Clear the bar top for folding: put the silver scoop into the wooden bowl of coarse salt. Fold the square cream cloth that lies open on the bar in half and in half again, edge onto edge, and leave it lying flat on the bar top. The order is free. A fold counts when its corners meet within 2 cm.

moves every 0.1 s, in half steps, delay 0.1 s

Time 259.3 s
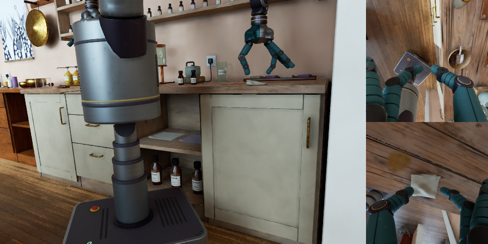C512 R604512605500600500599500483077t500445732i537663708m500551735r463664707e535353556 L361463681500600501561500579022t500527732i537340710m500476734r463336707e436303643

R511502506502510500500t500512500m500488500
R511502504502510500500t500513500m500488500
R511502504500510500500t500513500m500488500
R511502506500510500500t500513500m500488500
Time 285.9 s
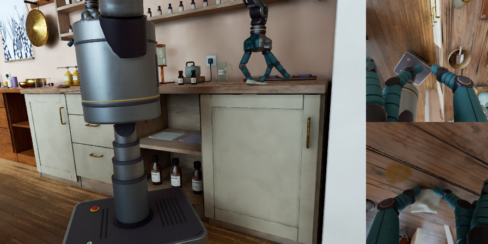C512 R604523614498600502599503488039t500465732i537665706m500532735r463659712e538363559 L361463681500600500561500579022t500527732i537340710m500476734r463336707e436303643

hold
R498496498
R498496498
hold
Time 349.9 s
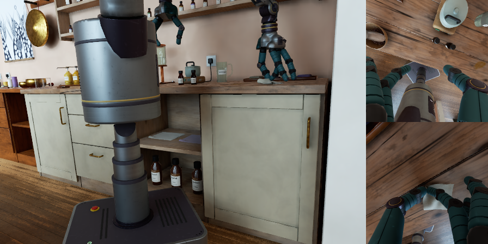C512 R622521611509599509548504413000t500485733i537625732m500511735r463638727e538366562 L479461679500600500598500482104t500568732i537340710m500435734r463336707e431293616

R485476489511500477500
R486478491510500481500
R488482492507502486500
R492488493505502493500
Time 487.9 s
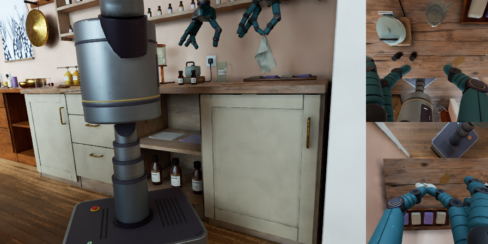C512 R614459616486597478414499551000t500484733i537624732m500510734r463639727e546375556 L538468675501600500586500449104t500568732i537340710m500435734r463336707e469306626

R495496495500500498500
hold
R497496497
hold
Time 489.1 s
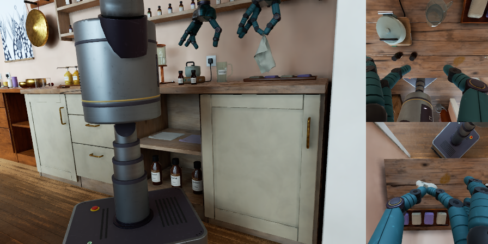C512 R614459616487597478414500551000t500485733i537624732m500510734r463639727e546374555 L538468675500600500586500449104t500568732i537340710m500435734r463336707e470306626

hold
hold
hold
hold
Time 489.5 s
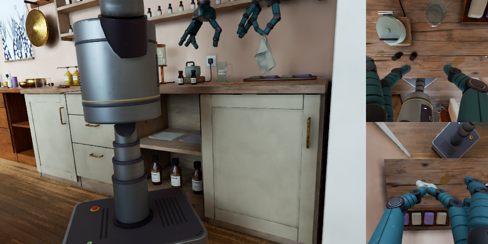C512 R614459615487597478414500551000t500485733i537624732m500510734r463639727e546373555 L538468675500600500586500449104t500568732i537340710m500435734r463336707e469306626

hold
hold
hold
hold
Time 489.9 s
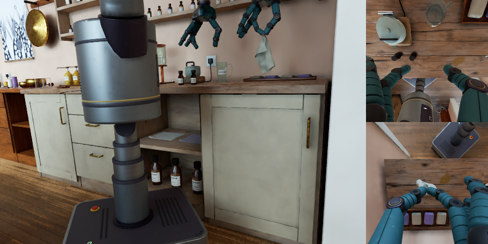C512 R614459615487597478414500551000t500485733i537624732m500510734r463639727e546374555 L538468675500600500586500449104t500568732i537340710m500435734r463336707e469306626

hold
hold
hold
hold
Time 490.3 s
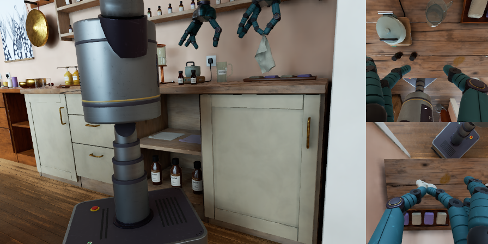C512 R614459615487597478414500551000t500485733i537624732m500510734r463639727e546373555 L538468675500600500586500449104t500568732i537340710m500435734r463336707e469306626

hold
hold
hold
hold
hold
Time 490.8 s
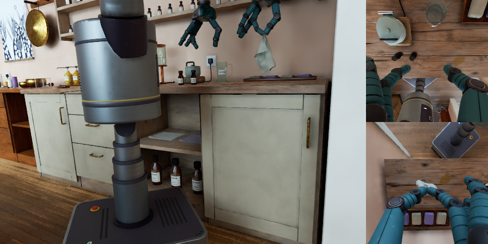C512 R614459615487597478414500551000t500485733i537624732m500511734r463639727e546373555 L538468675500600500586500449104t500568732i537340710m500435734r463336707e469306626

hold
hold
hold
hold
hold
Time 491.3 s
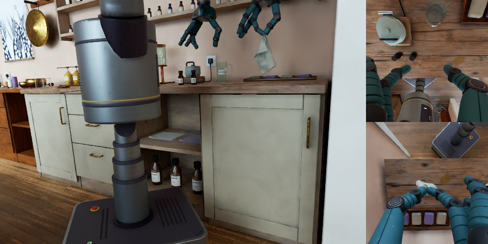C512 R614459615487597478414500551000t500485733i537624732m500511734r463639727e546373555 L538468675500600500586500449104t500568732i537340710m500435734r463336707e469306626

hold
hold
hold
hold
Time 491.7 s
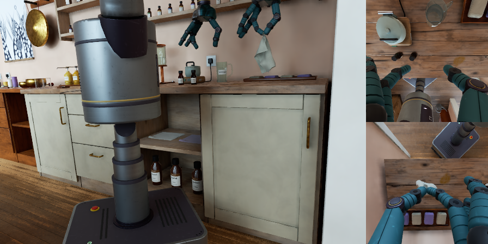C512 R614459615487597478414500551000t500485733i537624732m500511734r463639727e546373555 L538468675500600500586500449104t500568732i537340710m500435734r463336707e469306626

hold
hold
hold
hold
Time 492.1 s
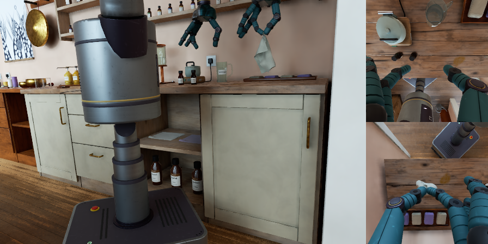C512 R614459615487597478414500551000t500485733i537624732m500511734r463639727e546373555 L538468675500600500586500449104t500568732i537340710m500435734r463336707e469306626

hold
hold
hold
hold
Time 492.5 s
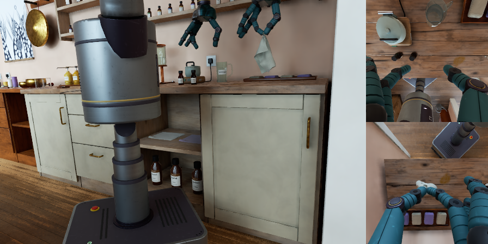C512 R614459615487597478414500551000t500485733i537624732m500511734r463639727e546373555 L538468675500600500586500449104t500568732i537340710m500435734r463336707e469306626

hold
hold
hold
hold
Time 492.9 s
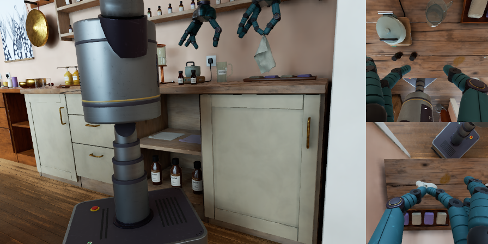C512 R614459615487597478414500551000t500485733i537624732m500511734r463639727e546373555 L538468675500600500586500449104t500568732i537340710m500435734r463336707e469306626

hold
hold
hold
hold
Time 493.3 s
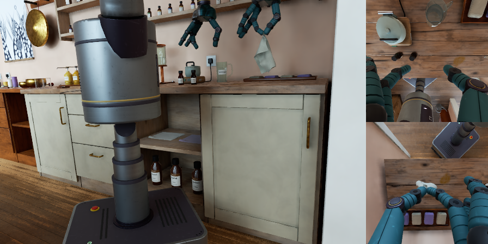C512 R614459615487597478414500551000t500485733i537624732m500511734r463639727e546373555 L538468675500600500586500449104t500568732i537340710m500435734r463336707e469306626

hold
hold
hold
hold
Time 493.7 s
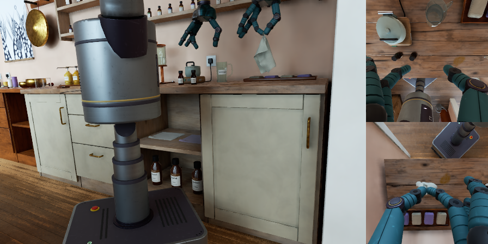C512 R614459615487597478414500551000t500485733i537624732m500511734r463639727e546373555 L538468675500600500586500449104t500568732i537340710m500435734r463336707e469306626

hold
hold
hold
hold
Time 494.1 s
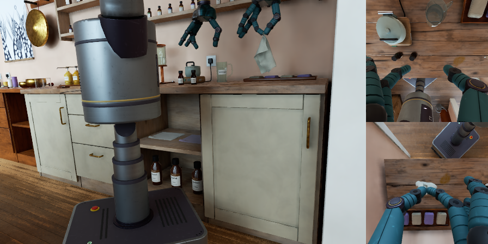C512 R614459615487597478414500551000t500485733i537624732m500511734r463639727e546374555 L538468675500600500586500449104t500568732i537340710m500435734r463336707e469306626

hold
hold
hold
hold
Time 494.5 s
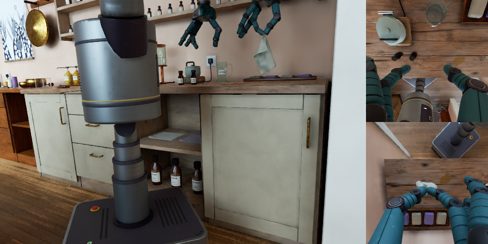C512 R614459615487597478414500551000t500485733i537624732m500511734r463639727e546374555 L538468675500600500586500449104t500568732i537340710m500435734r463336707e469306626

hold
hold
hold
hold
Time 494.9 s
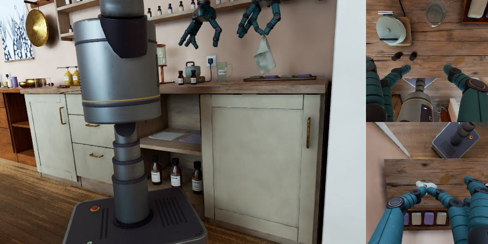C512 R614459615487597478414500551000t500485733i537624732m500511734r463639727e546373555 L538468675500600500586500449104t500568732i537340710m500435734r463336707e469306626

hold
hold
hold
hold
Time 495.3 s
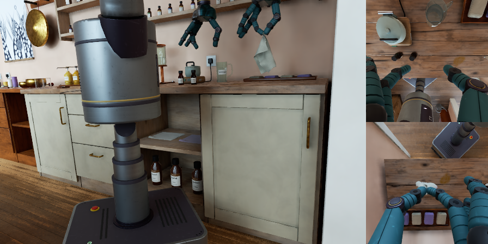C512 R614459615487597478414500551000t500485733i537624732m500511734r463639727e546373555 L538468675500600500586500449104t500568732i537340710m500435734r463336707e469306626

hold
hold
hold
hold
hold
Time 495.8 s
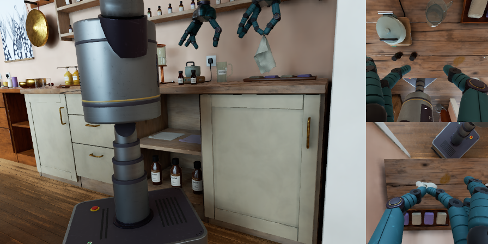C512 R614459615487597478414500551000t500485733i537624732m500511734r463639727e546373555 L538468675500600500586500449104t500568732i537340710m500435734r463336707e469306626

hold
hold
hold
R499508488
R503520479502500500500
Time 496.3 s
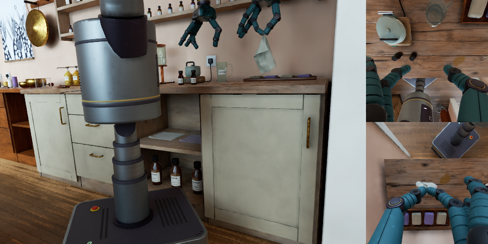C512 R614459615487597478414500551000t500485733i537624732m500511734r463639727e546373555 L538468675500600500586500449104t500568732i537340710m500435734r463336707e469306626

R507526474
R505524476502500500500 L499496496
R503522479
R505522478503500497500 L498496498
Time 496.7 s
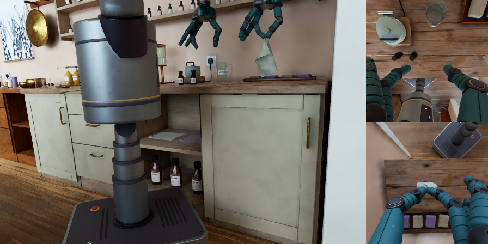C512 R616466611487597478414500551000t500485733i537624732m500511734r463639727e548372550 L538468675500600500586500449104t500568732i537340710m500435734r463336707e470306626

R507520476
R508520474
R508520472504500499500
R510520469
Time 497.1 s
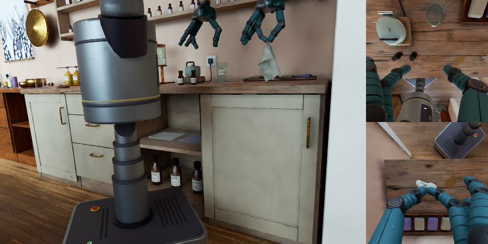C512 R618471607488597479414500551000t500485733i537624732m500511734r463639727e551371544 L538468675500600500586500449104t500568732i537340710m500435734r463336707e470306627

R512516469506500499500e515506468
R512516469e513508466
R513516466505500497500e513504468
R511516467
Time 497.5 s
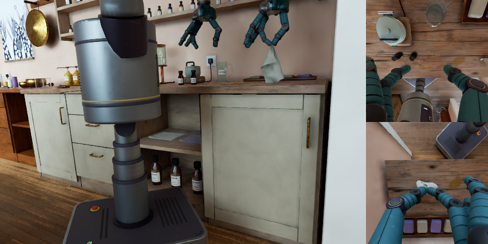C512 R621476601489598482414500551000t500485733i537624732m500511734r463639727e553370538 L538468675500600500586500449104t500568732i537340710m500435734r463336707e470306627

R509516467503500497500
R512514469506500499500
R513514464506500499500
R512514462
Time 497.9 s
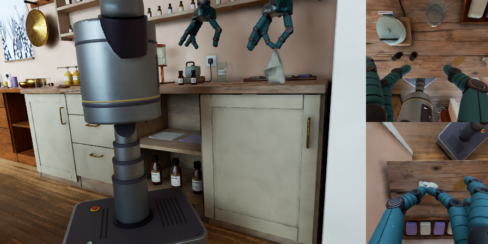C512 R624480594491598485414500551000t500485733i537624732m500511734r463639727e555368529 L538468675500600500586500449104t500568732i537340710m500435734r463336707e469306627

R514516462503500497500
R513514464505500497500
R514512462
R514512462503500497500
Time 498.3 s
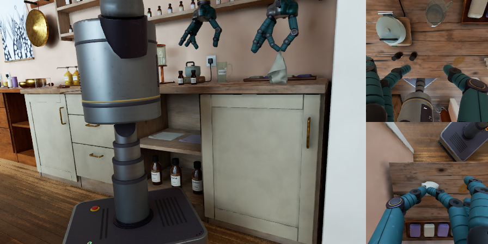C512 R627484587492599487414500551000t500485733i537624732m500511734r463639727e556367524 L538468675500600500586500449104t500568732i537340710m500435734r463336707e469306627

R516514462503500497500
R514514462506500499500
R515512464
R511510467503500497500
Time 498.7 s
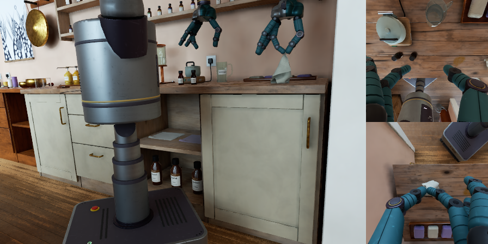C512 R631488580494599490414500551000t500485733i537624732m500511734r463639727e557367517 L538468675500600500586500449104t500568732i537340710m500435734r463336707e469306627

hold
R500496492
hold
hold
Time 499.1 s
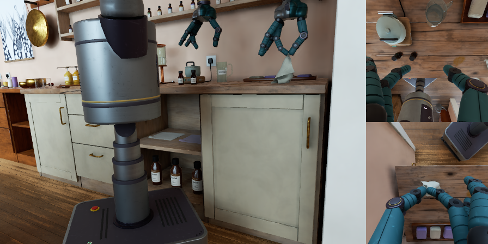C512 R633489576495600491414500551000t500485733i537624732m500511734r463639727e558366513 L538468675500600500586500449104t500568732i537340710m500435734r463336707e469306627

hold
hold
hold
R498496498
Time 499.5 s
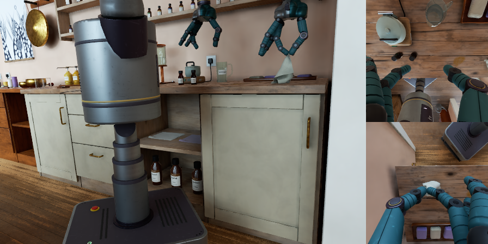C512 R633490576495599491414500551000t500485733i537624732m500511734r463639727e558366513 L538468675500600500586500449104t500568732i537340710m500435734r463336707e469306627

R498498500
hold
hold
hold
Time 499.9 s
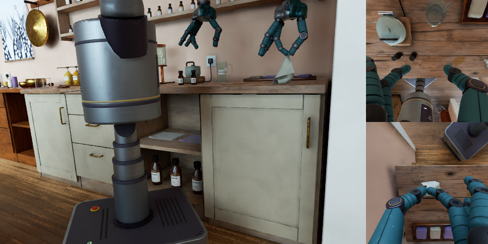C512 R633490577495599491414500551000t500485733i537624732m500511734r463639727e558367514 L538468675500600500586500449104t500568732i537340710m500435734r463336707e469306627

hold
hold
hold
hold
hold
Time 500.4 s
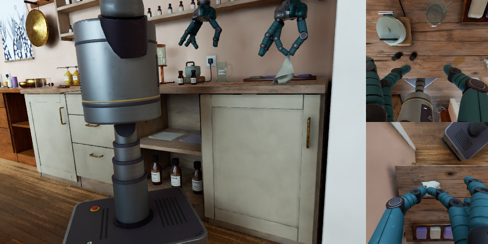C512 R633490577495599491414500551000t500485733i537624732m500511734r463639727e558367514 L538468675500600500586500449104t500568732i537340710m500435734r463336707e469306627

hold
hold
hold
hold
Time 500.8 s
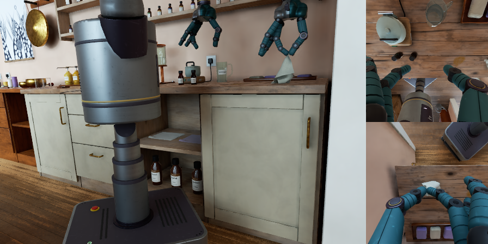C512 R633490577495599491414500551000t500485733i537624732m500511734r463639727e558367514 L538468675500600500586500449104t500568732i537340710m500435734r463336707e469306627

hold
hold
hold
hold
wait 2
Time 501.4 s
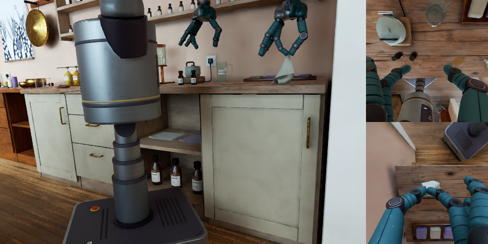C512 R633490576495599491414500551000t500485733i537624732m500511734r463639727e558367514 L538468675500600500586500449104t500568732i537340710m500435734r463336707e469306627

hold
hold
hold
hold
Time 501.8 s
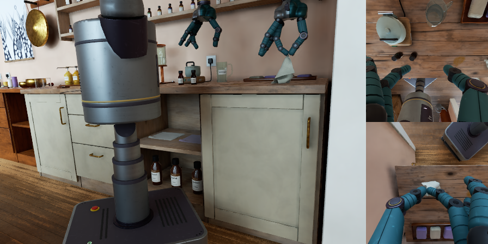C512 R633490576495599491414500551000t500485733i537624732m500511734r463639727e558367514 L538468675500600500586500449104t500568732i537340710m500435734r463336707e469306627

hold
hold
hold
hold
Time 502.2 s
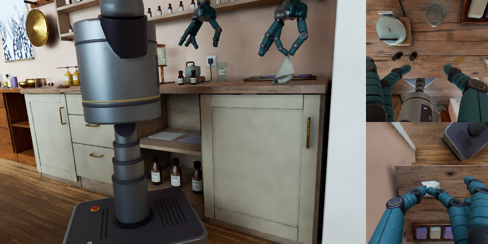C512 R633490577495599491414500551000t500485733i537624732m500511734r463639727e558367514 L538468675500600500586500449104t500568732i537340710m500435734r463336707e469306627

hold
hold
hold
hold
hold
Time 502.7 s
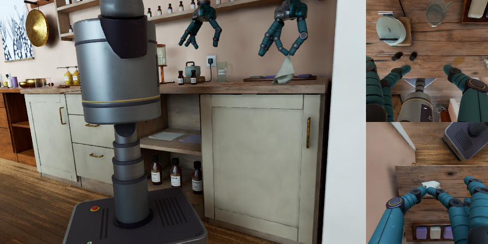C512 R633490576495599491414500551000t500485733i537624732m500511734r463639727e558367514 L538468675500600500586500449104t500568732i537340710m500435734r463336707e469306627

hold
hold
hold
hold
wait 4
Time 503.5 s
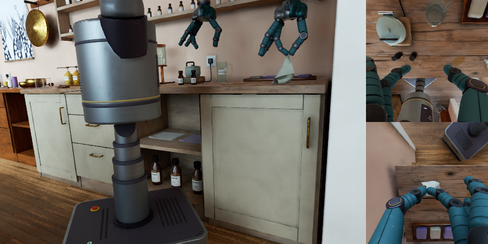C512 R633490577495599491414500551000t500485733i537624732m500511734r463639727e558367514 L538468675500600500586500449104t500568732i537340710m500435734r463336707e469306627

hold
hold
hold
hold
